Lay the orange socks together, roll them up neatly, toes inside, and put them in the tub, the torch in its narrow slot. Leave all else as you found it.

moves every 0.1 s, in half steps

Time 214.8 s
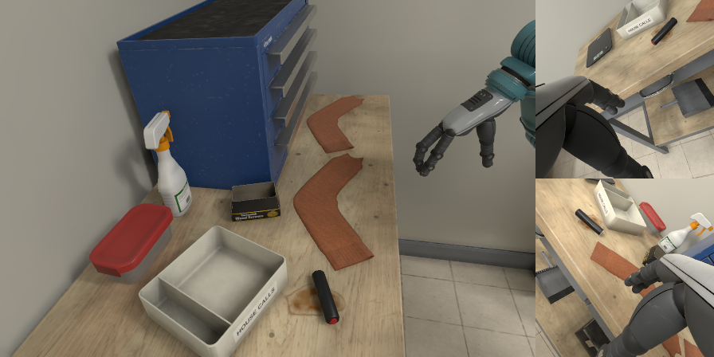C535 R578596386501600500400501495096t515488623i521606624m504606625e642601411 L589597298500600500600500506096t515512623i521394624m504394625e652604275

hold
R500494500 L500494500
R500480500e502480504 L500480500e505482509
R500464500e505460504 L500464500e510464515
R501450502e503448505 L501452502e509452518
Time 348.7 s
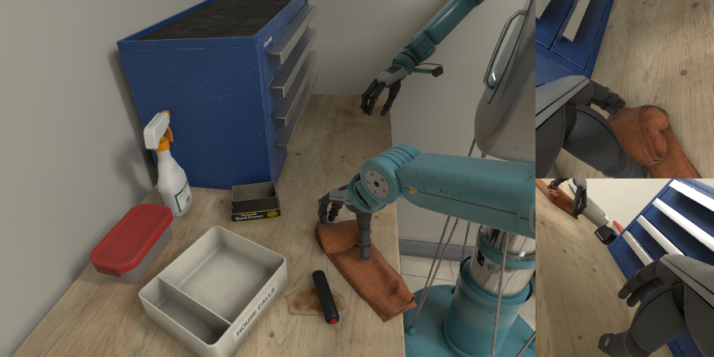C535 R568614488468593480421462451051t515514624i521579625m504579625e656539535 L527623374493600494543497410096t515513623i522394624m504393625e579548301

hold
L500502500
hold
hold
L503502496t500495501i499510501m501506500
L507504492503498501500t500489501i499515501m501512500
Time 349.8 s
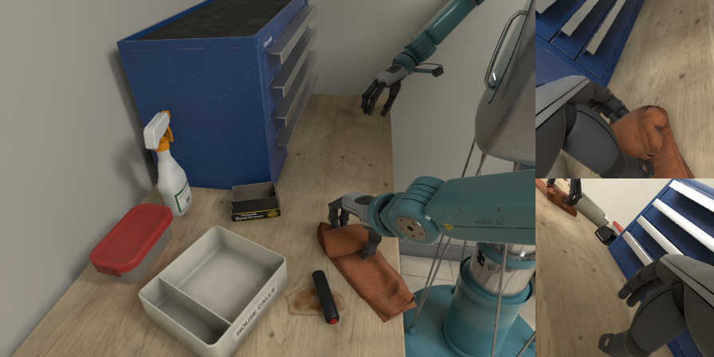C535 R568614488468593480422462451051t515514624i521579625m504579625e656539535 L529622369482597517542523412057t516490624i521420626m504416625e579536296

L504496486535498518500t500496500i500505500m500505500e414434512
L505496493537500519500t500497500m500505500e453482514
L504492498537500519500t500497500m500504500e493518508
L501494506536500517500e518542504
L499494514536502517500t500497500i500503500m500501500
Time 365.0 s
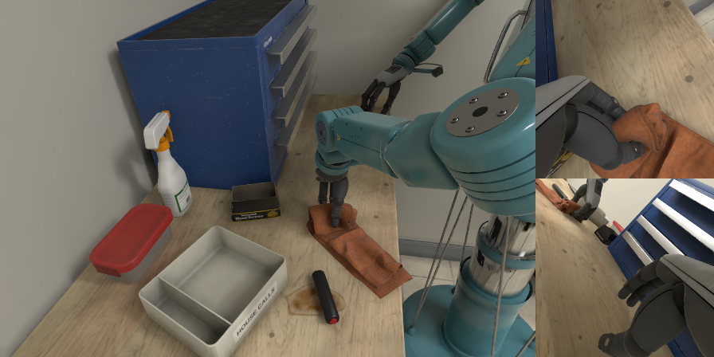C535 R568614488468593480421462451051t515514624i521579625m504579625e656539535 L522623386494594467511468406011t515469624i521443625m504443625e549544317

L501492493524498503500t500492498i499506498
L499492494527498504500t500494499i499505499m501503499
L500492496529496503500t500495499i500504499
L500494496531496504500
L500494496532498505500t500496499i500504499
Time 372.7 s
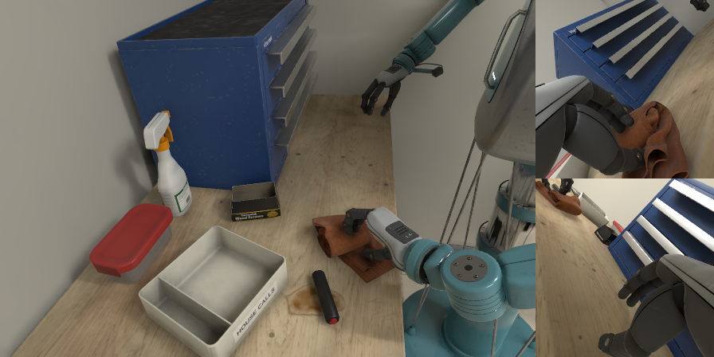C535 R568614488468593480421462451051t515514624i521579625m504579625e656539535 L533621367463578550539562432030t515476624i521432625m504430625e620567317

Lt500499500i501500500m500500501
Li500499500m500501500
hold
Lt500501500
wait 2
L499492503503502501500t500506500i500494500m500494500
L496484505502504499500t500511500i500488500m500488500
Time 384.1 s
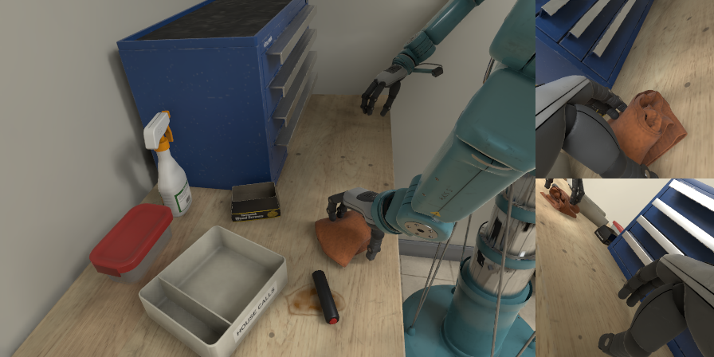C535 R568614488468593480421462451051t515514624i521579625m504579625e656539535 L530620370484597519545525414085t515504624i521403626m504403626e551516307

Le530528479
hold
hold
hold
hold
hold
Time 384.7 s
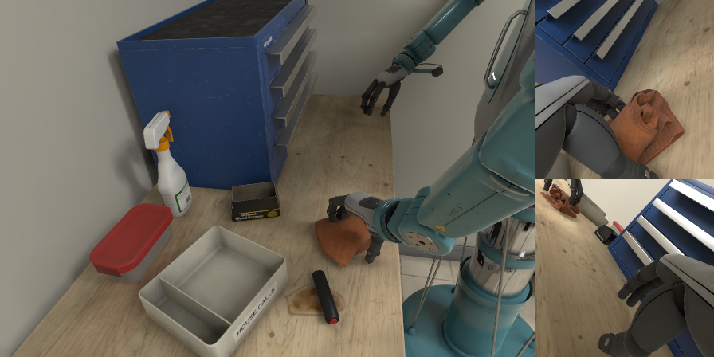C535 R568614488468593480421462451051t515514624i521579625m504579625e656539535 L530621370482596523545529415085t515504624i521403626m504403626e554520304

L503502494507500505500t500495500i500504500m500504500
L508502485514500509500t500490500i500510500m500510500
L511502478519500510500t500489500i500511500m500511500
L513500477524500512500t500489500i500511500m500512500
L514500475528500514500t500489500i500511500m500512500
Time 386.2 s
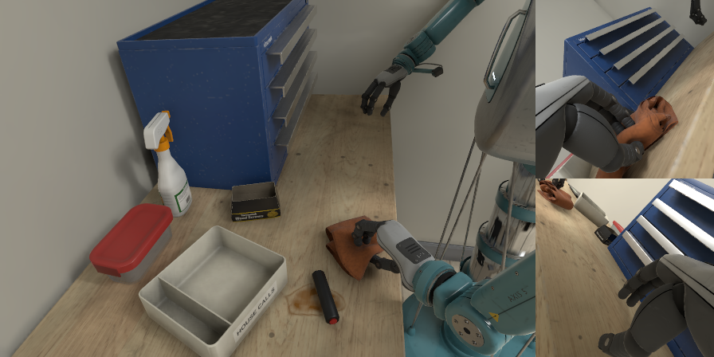C535 R568614488468593480421462451051t515514624i521579625m504579625e656539535 L535621361464574557534567434019t516470623i521438624m504435624e570535299

Lm500502500
Lt499502501
Lt500502501i500500501
Lt500502501i500499501
hold
Li500501500m500501500
hold
L499498498i501500500m500500501
L499492498498500501500t500507501i501492501m500492502
L499486498493502499500t500519501i500478502m500481502
L497482499486502494500t500526500i500470500m500476500
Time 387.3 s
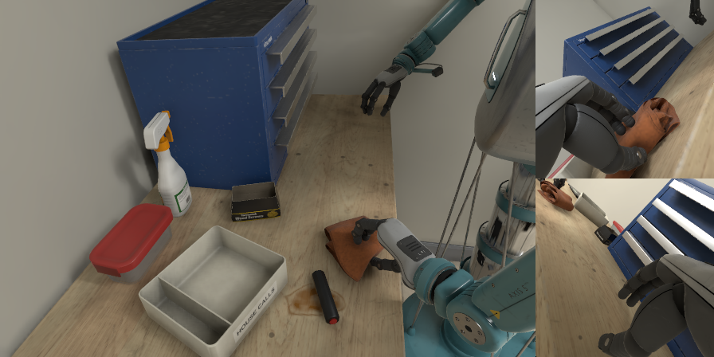C535 R568614488468593480421462451051t515514624i521579625m504579625e656539535 L535620360464575556534566433037t515480625i521428627m504429627e568533299

L495480503478504489500t500522500i500476499m500476499
L491480509472506486500t500513499
L490480515467506486500t500505499
Re500502500 L490484515465506485500e420422554
L491486514465508485500
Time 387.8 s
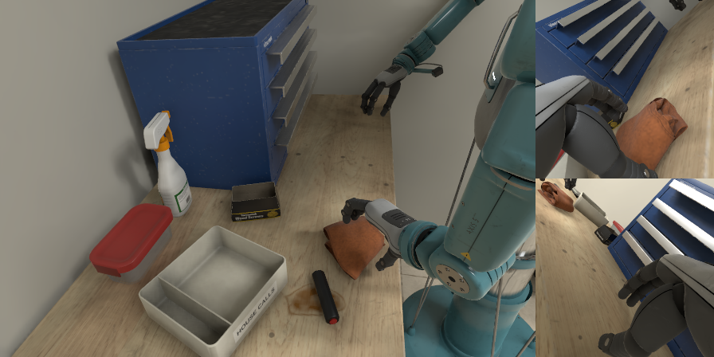C535 R568614488468593480421462451051t515514624i521579625m504579625e656539535 L534616362476590535537542417082t515502624i522405626m504405626e549514308

L490488512465510485500
L494492510465510485500
L494494510468508487500
L498494508474506489500
L500496504483502493500
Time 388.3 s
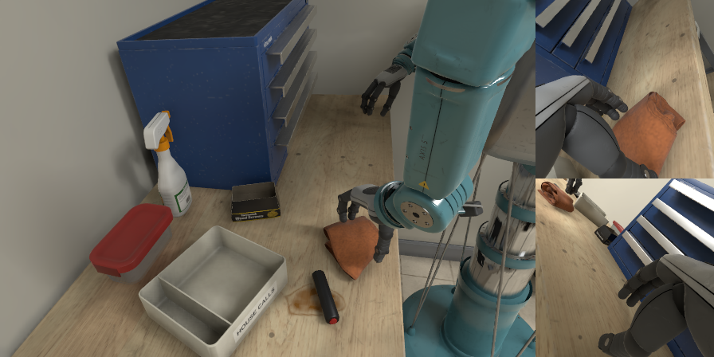C535 R568614488468593480421462451051t515514624i521579625m504579625e656539535 L533614364489599509534512407082t515502624i522405626m504405626e540500319

hold
L500500500500500500500
hold
hold
L500506500
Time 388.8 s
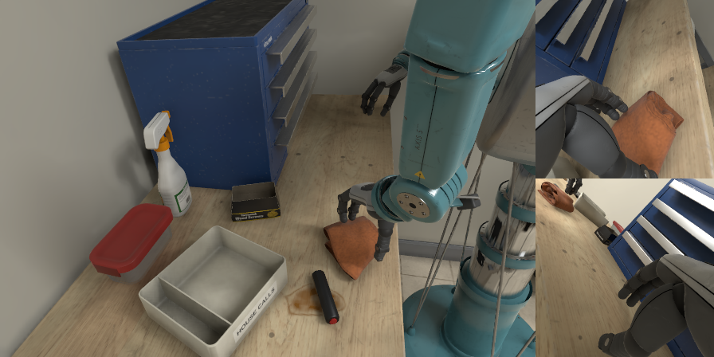C535 R568614488468593480421462451051t515514624i521579625m504579625e656539535 L533613364490599506534509406082t515502624i522405626m504405626e539499320

L500512500497498499500
L501516502
L501518502496496497500e509520484
L499520503e514526479
L499520503497498499500e518528474
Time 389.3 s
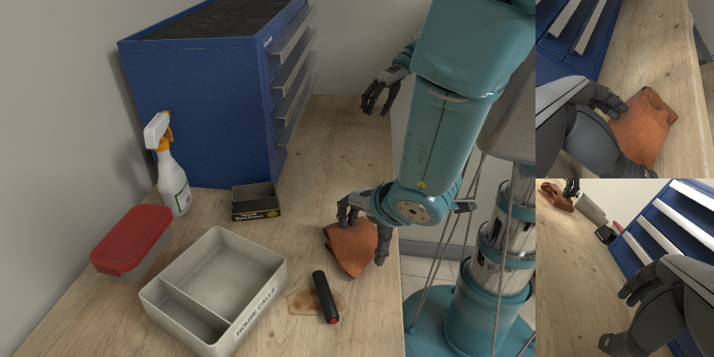C535 R568614488468593480421462451051t515514624i521579625m504579625e656539535 L533617364492600503536506407082t515502624i522405626m504405626e541504316

L501520502496498500500e517528477
L502520504496496497500e518528479
L501518502496496497500e516526483
L499514503e514520484
L500508500i499501500
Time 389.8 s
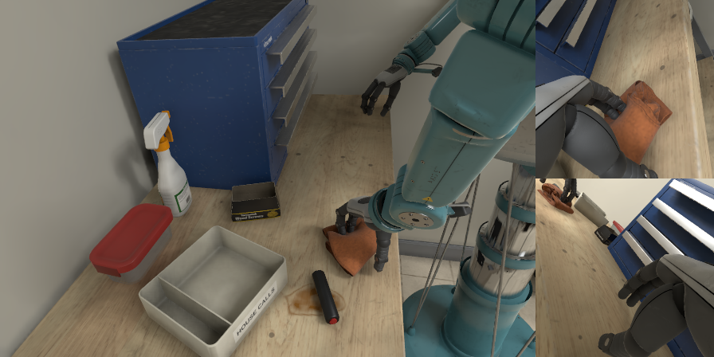C535 R568614488468593480421462451051t515514624i521579625m504579625e656539535 L533622365493600500538503408082t515502624i522404626m504405626e545510311

hold
hold
hold
L498500505497498499500t500493500i500505500m500505500
L497500511495498498500t500488500i500511500m500511500e496502505
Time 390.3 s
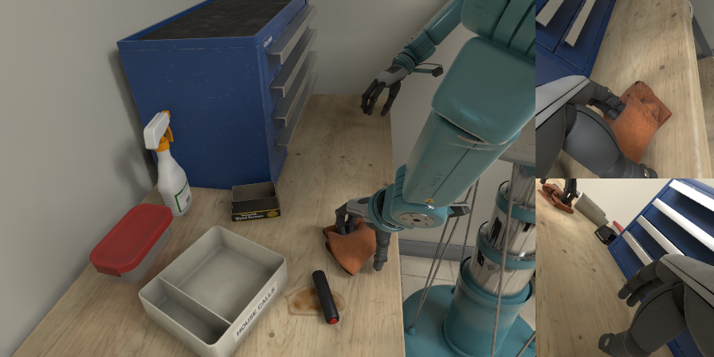C535 R568614488468593480421462451051t515514624i521579625m504579625e656539535 L533622365493600499539502408076t515498624i521407625m504407625e546511311

L495500512494500497500t500487500i500512500m500512500
L495500512494500497500t500488500i500512500m500512500
L495500512491500496500t500489500i500512500m500512500
L494500514488500495500t500490500i500512500m500512500
L492498515486500494500t500491500i500512500m500512500
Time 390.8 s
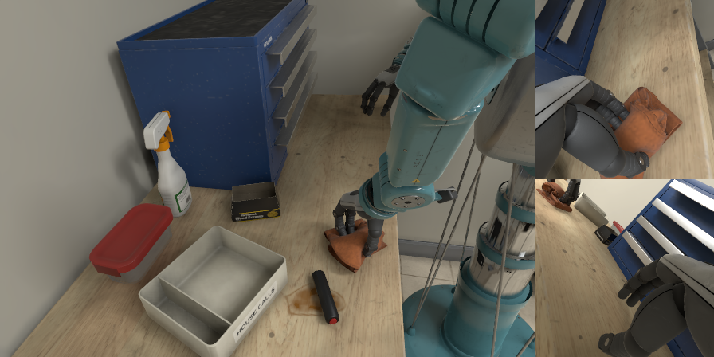C535 R568614488468593480421462451051t515514624i521579625m504579625e656540535 L531622369496600491539494408041t515481624i521425626m504426625e540509317

L494498514483500493500t500491500i500511500m500505500
L495498512483500493500t500492500i500506500m500505500
L496498509486500494500t500497500i500505500m500504500
L497500506491500496500t500496500
Lt500496499i500505499m500501499
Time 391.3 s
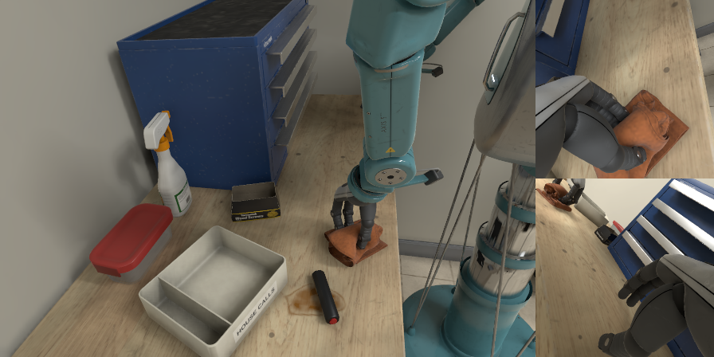C535 R568614488468593480421462451051t515514624i521579625m504579625e656540535 L530622371501598480538481410027t515475625i521433626m504433625e530503334

Lt501492498i500507498m500502499
Lt501492498m500503499
hold
hold
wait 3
L500498500506500503500
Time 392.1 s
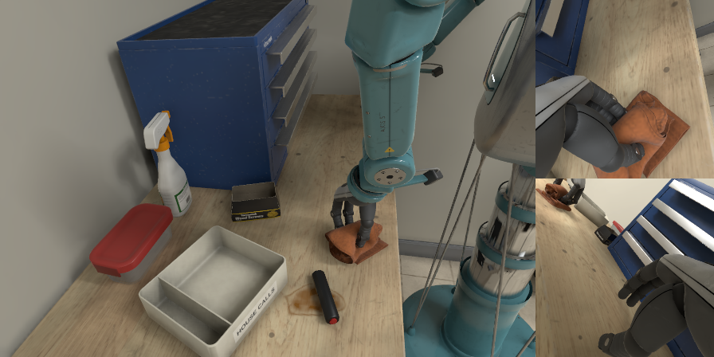C535 R568614488468593480421462451051t515514624i521579625m504579625e656540535 L530622371501598480538481410020t515471624i521437625m504435625e530503334

L500496500514500506500
L499494498521500509500t500497500e549528413
L498494496524500510500
L498494496526500511500i500503500
L499494498527500513500
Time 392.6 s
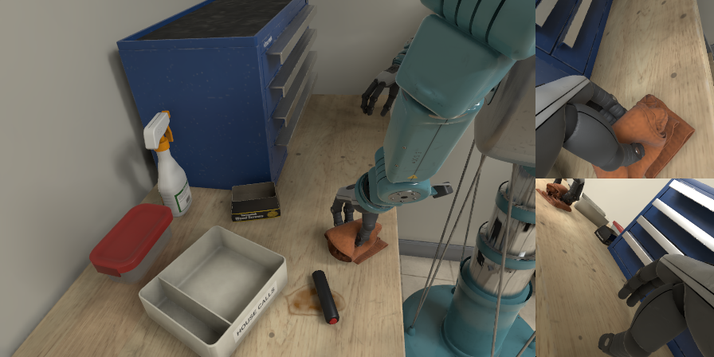C535 R568614488468593480421462451051t515514624i521579625m504579625e656540535 L530620371493600498539500408020t515471624i521438625m504435625e543510314

L500496500530500513500t500498499i500502500
L500498504530500513500t500499500
L500498504532500513500i500501500m500501501
L499498503533500514500t500499500
L501498502533500514500t500499500e531538481
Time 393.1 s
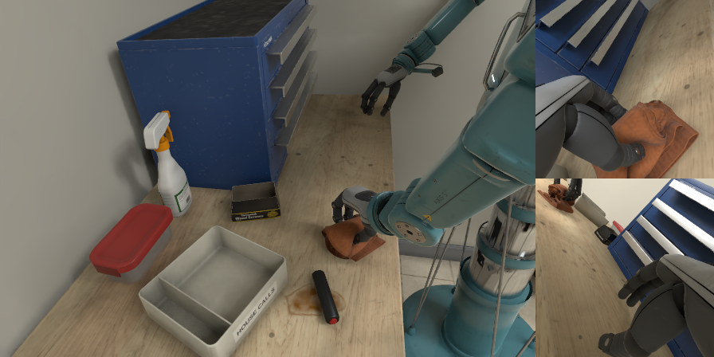C535 R568614488468593480421462451051t515514624i521579625m504579625e656540535 L529619372482595525538530412021t515472624i521437626m504435626e553518305

L501498502533498514500
L501500502533498514500
L499502503533500514500
L497500504532500513500
L497500504532500513500
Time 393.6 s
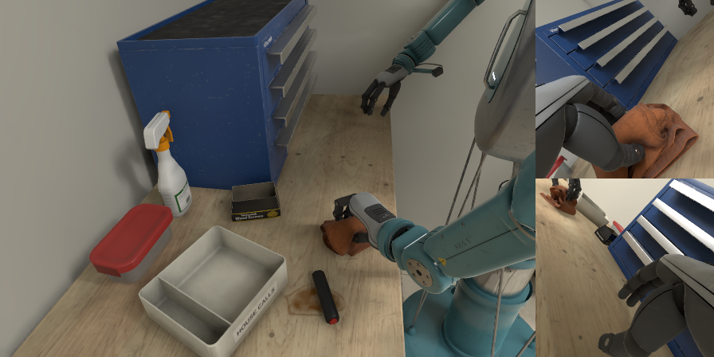C535 R568614488468593480421462451051t515514624i521579625m504579625e656539535 L529619374471581551533558426021t515472624i521437626m504436626e562531301

L499502503530500513500
L501504502527500513500
L499504503526500511500
L499502503525500509500
L499502503524500510500
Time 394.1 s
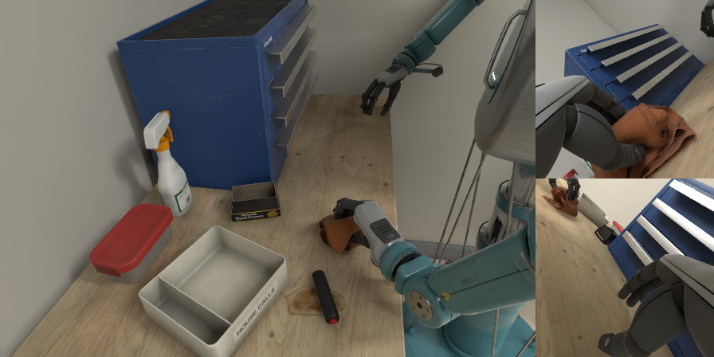C535 R568614488468593480421462451051t515514624i521579625m504579625e656539535 L528619375463562569526578443021t515472624i521437626m504436626e570545303

L499502503518498508500
L499502503510498506500
hold
hold
L497498499487500493500
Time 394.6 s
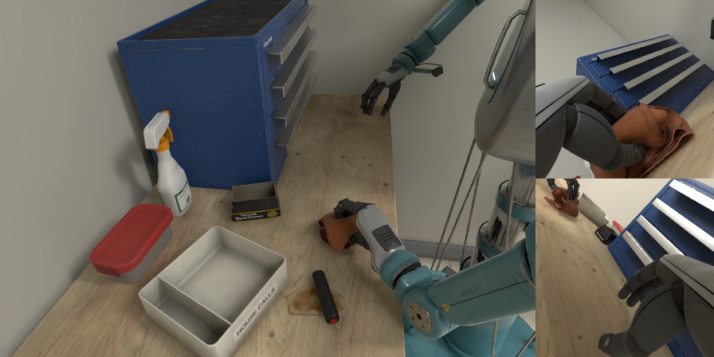C535 R568614488468593480421462451051t515514624i521579625m504579625e656539535 L528619376460555574523584450021t515472624i521437626m504436626e572550305

L499496498473500487500t500500499i500499500m500499500
L499494498466500484500t500503500i500495500m500496500
L502494499465500482500t500504500i500493500m500494500
L500496500464502483500t500504501i500494500
L499498503467502486500t500503500
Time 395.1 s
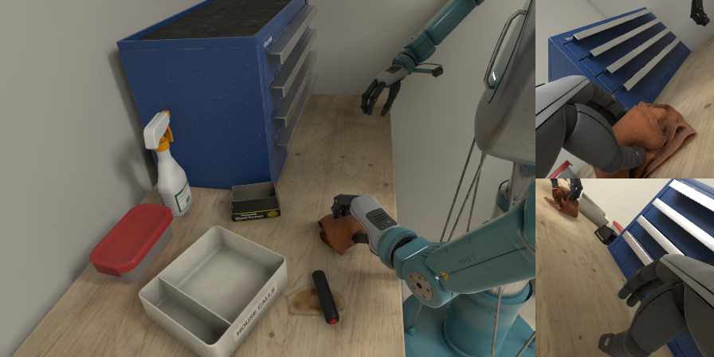C535 R568614488468593480421462451051t515514624i521579625m504579625e656539535 L528618375469578555533563429030t515476624i521431626m504430626e564534301

L499498503479502491500t500501500
hold
hold
hold
hold
hold
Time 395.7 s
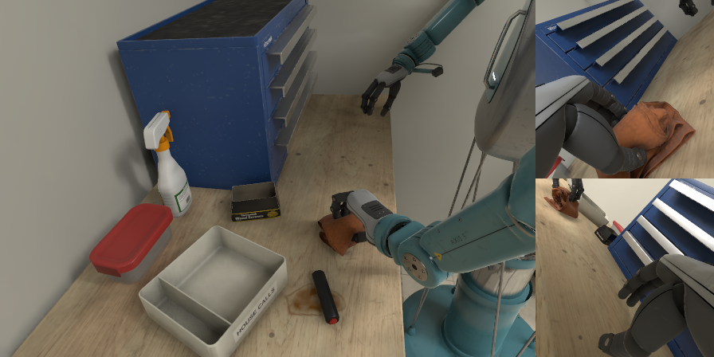C535 R568614488468593480421462451051t515514624i521579625m504579625e656539535 L528618375473584548534555424033t515477624i521430626m504430626e561530302

L501496497487500493500t500504500i500496500m500496500
L503494496474502489500t500509500i500490500m500490500
L504494495468502487500t500514500i500485500m500485500
L505496493470502487500t500517500i500483500m500483500
L504496491473502487500t500518500i500483500m500483500
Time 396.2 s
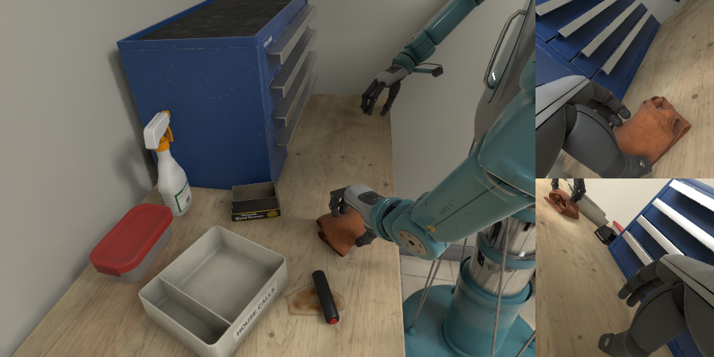C535 R568614488468593480421462451051t515514624i521579625m504579625e656539535 L529618373481593530537535414061t515491625i521414626m504415626e553519305

L504498491476504488500
L502498492480504493500m501494499
L501498493486502494500
L501498497488502495500
L498496501488502495500
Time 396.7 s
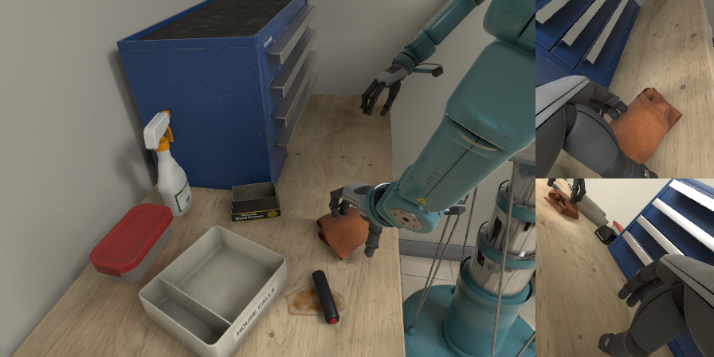C535 R568614488468593480421462451051t515514624i521579625m504579625e656539535 L530617371488598515537518409085t515503625i521403626m504403625e548511308

L499496503
hold
hold
hold
hold
L500490500
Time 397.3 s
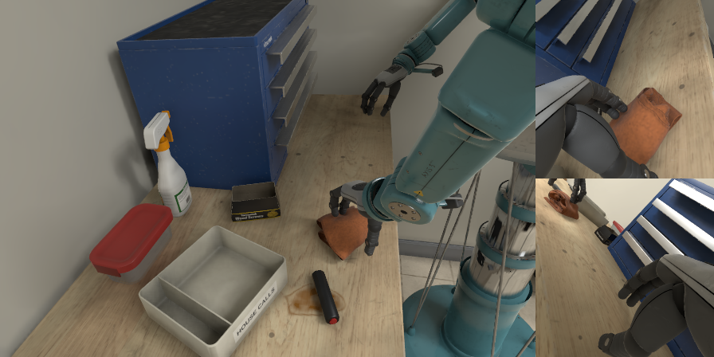C535 R568614488468593480421462451051t515514624i521579625m504579625e656539535 L530617371490599512537515408085t515503625i521403626m505403625e547510309

L500478500
L500470500
L500470500
L500470500
L499474498
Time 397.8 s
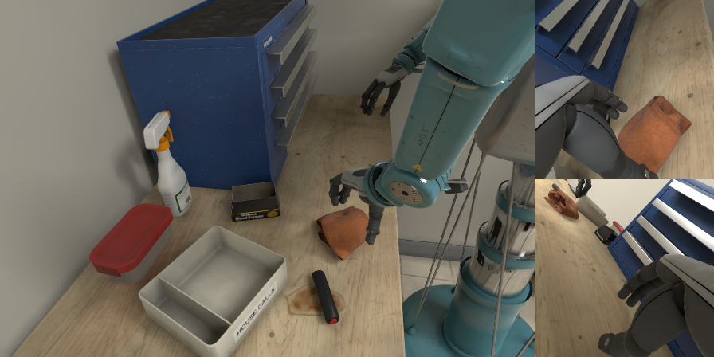C535 R568614488468593480421462451051t515514624i521579625m504579625e656539535 L530609371490599511537515408085t515503625i521403626m505403625e544501314

L500484500
hold
hold
hold
L503502501
L509504509501504497500
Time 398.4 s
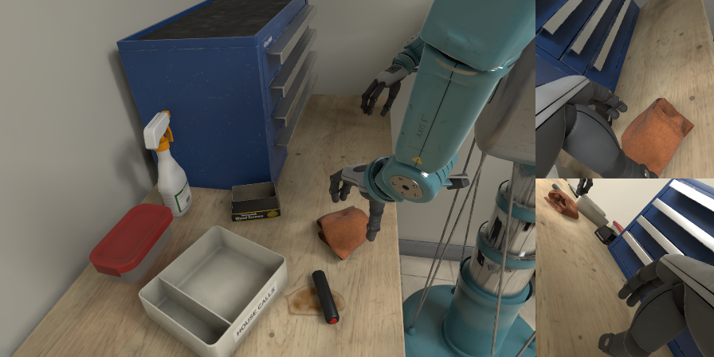C535 R568614488468593480421462451051t515514624i521579625m504579625e656539535 L531608371490599512537515408085t515503625i521403626m505403625e543498315

L520506525505508493500
L532506542508512489500
L541506555509516486500
L545504562510520485500
L543500563509522486500
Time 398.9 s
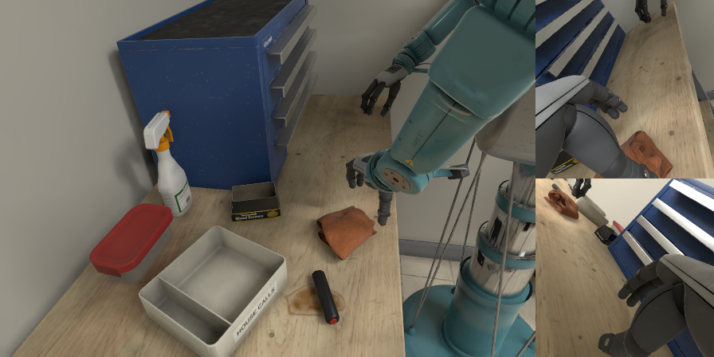C535 R568614488468593480421462451051t515514624i521579625m504579625e656539535 L540610384503598519525518405085t515503625i521403626m505403625e546507311

L534494559506522490500
L522492549503518496500
L505490534497514504500e560586468
L489492513490506507500e564582475
L472494490484498509500e569578481
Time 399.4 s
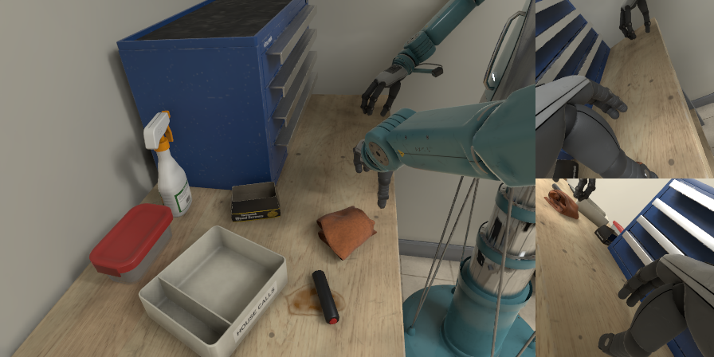C535 R568614488468593480421462451051t515514624i521579625m504579625e656539535 L542608392504599515514514402085t515503625i521403626m505403625e560529302

L462496471480490509500e572574486
L458498455478484510500e571568494
L460500442475480509500e569560497
L464502437476478506500e562550501
L474502439479478502500e550538505
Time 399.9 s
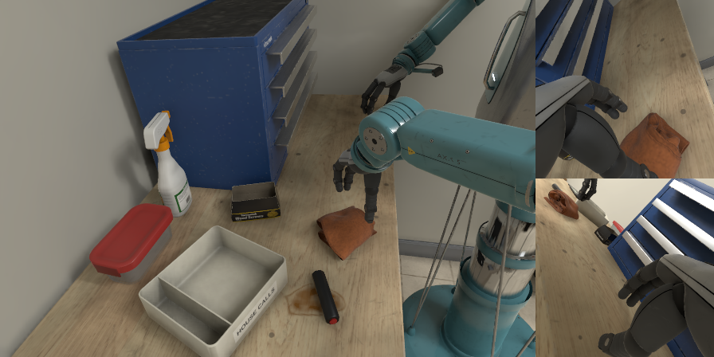C535 R568614488468593480421462451051t515514624i521579625m504579625e656539535 L532607378497600496529497404085t515503625i521403626m505403625e578545300

L482502449482480501500e539528504
L491500466487486500500e524518503
L496500484e510508502
hold
hold
L500502500
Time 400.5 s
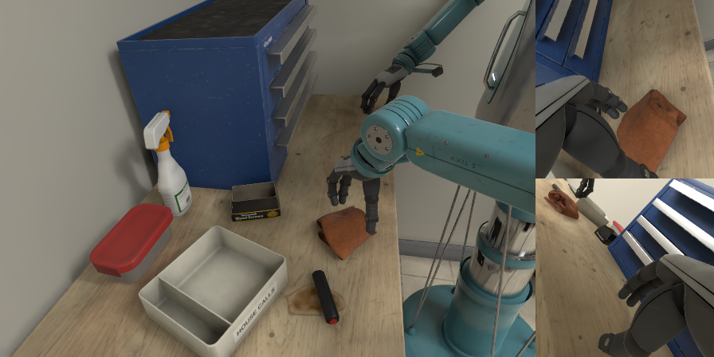C535 R568614488468593480421462451051t515514624i521579625m504579625e656539535 L530607372498599488537490408085t515503625i521403626m505403625e583549301

L500510500503500501500
L500518500504500503500
L502526499506500503500
L502530499508498502500
L500534500509498504500
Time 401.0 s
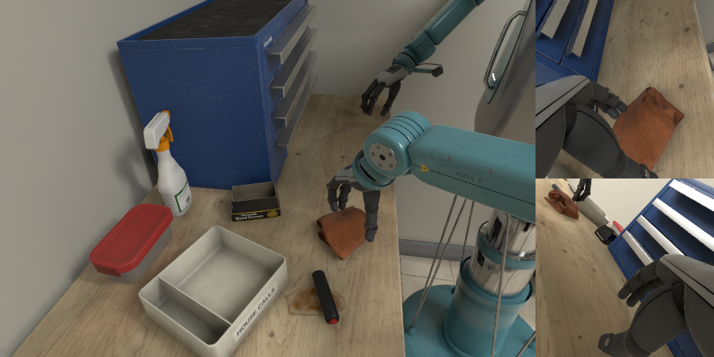C535 R568614488468593480421462451051t515514624i521579625m504579625e656539535 L530612372496600492537494407085t515503625i521403626m505403625e586551301

L500536500507500505500
L500534500507500505500
L500532500508498502500
L502528499508498502500
L503524501
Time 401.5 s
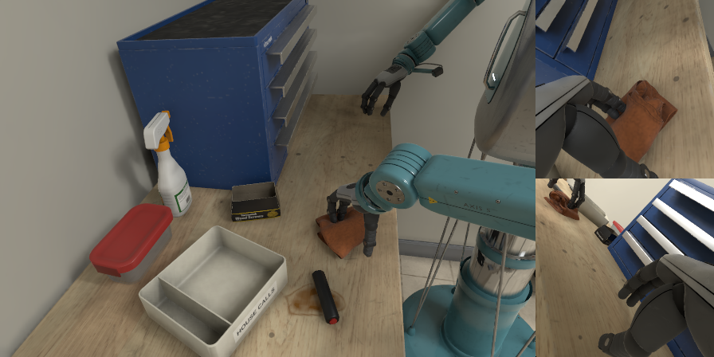C535 R568614488468593480421462451051t515514624i521579625m504579625e656539535 L530621372493600499538502408085t515503625i521403626m505403625e590554303

L502516499503500501500
L500506500501500502500
hold
hold
Li500500499m499500500
hold
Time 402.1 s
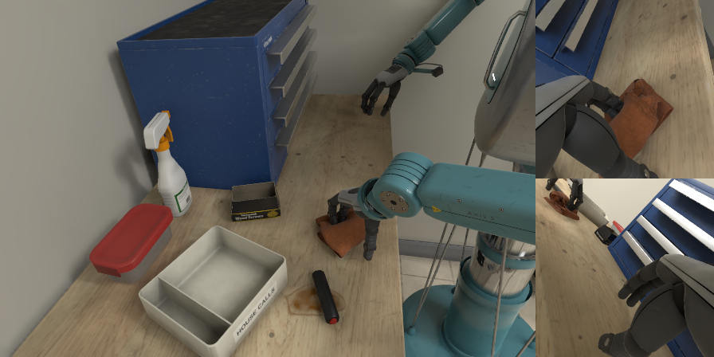C535 R568614488468593480421462451051t515514624i521579625m504579625e656539535 L530623372491600501538504408085t515503625i521403626m504403625e591555303

L498502501499500498500t500495500i500504500m500506501
L495500507t500490500i500510500m500512500
L493500513498500496500t500489500i500514501m500512500
L493500513496500497500t500490500i500513500m500512500
L495500512495500498500t500490500i500512500m500512500
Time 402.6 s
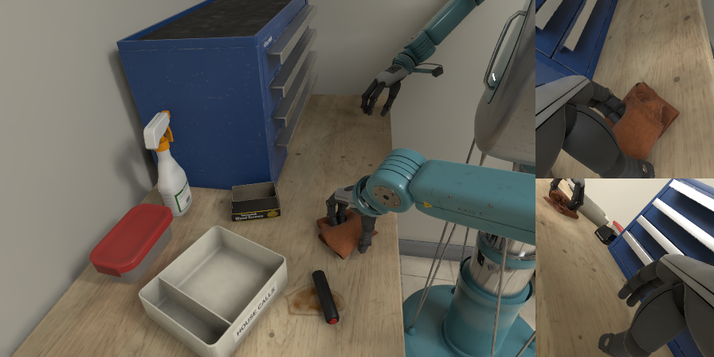C535 R568614488468593480421462451051t515514624i521579625m504579625e656539535 L529622374493600499539502408062t515492625i521415626m504416625e589556304

L496500514494500497500t500490500i500511500m500512500
L494500514493500495500t500491500i500512500m500512500
L493498513491500496500t500491500i501512500m500512500
L495498512489500497500t500490500i500506500m500505500
L496498509488500495500t500490500i500506500m500505500
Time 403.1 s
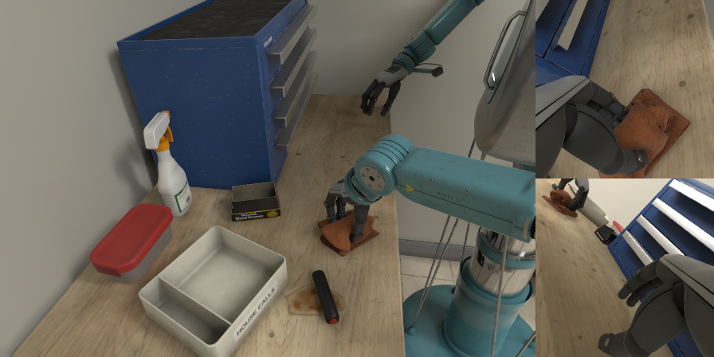C535 R568614488468593480421462451051t515514624i521579625m504579625e656539535 L528622377496600492538494408032t515479625i521431626m504432625e584559307

L497500506491500496500t501497499i500504499
Lt501494498i500508498m500505499
Lt501494498i500507499m500505499
L500500500
hold
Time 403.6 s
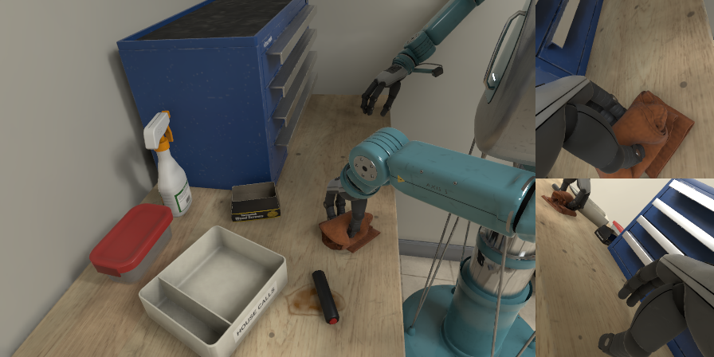C535 R568614488468593480421462451051t515514624i521579625m504579625e656539535 L527622378498599488538490408019t515472624i521438625m504438625e582560308

Li500504499m500502500
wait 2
L501492497495500498500
L500484496491500496500
L498480496488500495500t500497500
L500478496486500494500i500502500
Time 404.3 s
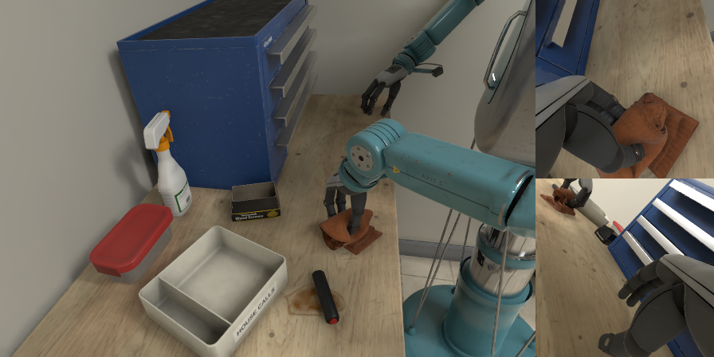C535 R568614488468593480421462451051t515514624i521579625m504579625e656539535 L527619377500599483538484409018t515472624i521439625m504439625e579559308

L500474496483500493500t500498500
L500472496480500493500m500502500
L499474494476500490500t500498500
L501474493476500490500t500499500
L502476495476500490500
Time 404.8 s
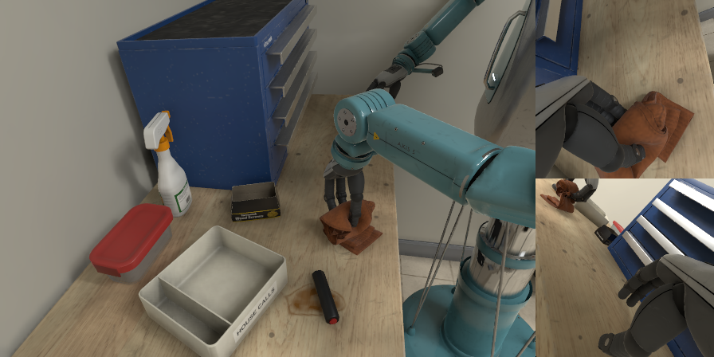C535 R568614488468593480421462451051t515514624i521579625m504579625e656539535 L528612375507593465536465414019t515473624i521439625m504439625e569556310

L502482495479500491500
L503488496482500492500
L504492498485500492500
L502494499491500496500i500501500
hold
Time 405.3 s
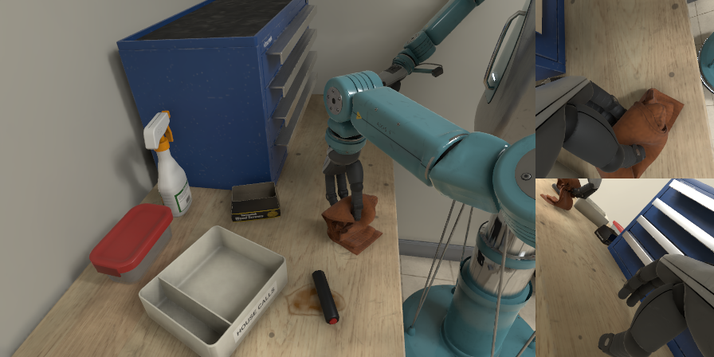C535 R568614488468593480421462451051t515514624i521579625m504579625e656539535 L528609374513587452534450420019t515473624i521439625m504440625e562556315

hold
hold
L498500501494500497500
L499500503486500494500
L499500503480500493500
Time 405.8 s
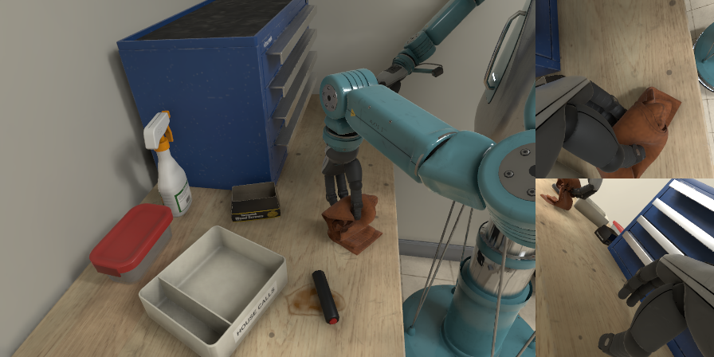C535 R568614488468593480421462451051t515514624i521579625m504579625e656539535 L529609374515583446532444423019t515473624i521439626m504440625e560557317

L499500503479500491500
L499500503479500491500
L500500504476500490500e472510540
L498502505474500489500e465502541
L498504505474500489500e463496540
